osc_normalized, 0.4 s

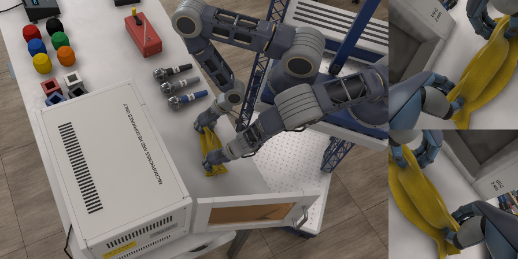R 320 -371 18, -4 4 -100, 64 -76 -6, 14, tips 14 31 101, 18 56 104, 4 60 104, -10 61 102. L 445 -295 18, -2 5 -100, -41 91 6, 14, tips 14 -32 101, 18 -56 104, 3 -61 104, -11 -62 102. Camera 1101 -214 1395, -48 -13 -87, -34 94 5

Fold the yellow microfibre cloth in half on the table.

[0.000, 0.000, 0.000, 0.000, 0.000, 0.000, 0.62, -0.007, -0.047, 0.020, 0.001, 0.012, 0.012, -0.006, -0.006, 0.006, 0.000, -0.029, 0.001, 0.001, -0.004, 0.002, 0.000, 0.000, 0.000, 0.61, -0.007, 0.037, 0.009, 0.000, -0.005, 0.012, 0.000, 0.011, 0.004, 0.000, 0.030, 0.000]
